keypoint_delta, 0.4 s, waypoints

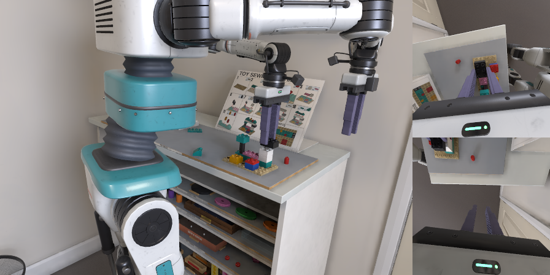R 438 235 872, -1 100 0, 77 0 64, 26. L 207 287 912, 1 100 0, -70 0 -71, 30. Base. Camera 395, 1 30 95, 100 -5 0

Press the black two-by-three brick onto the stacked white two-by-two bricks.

R500500500 L500503501521501522478501478 B500500500
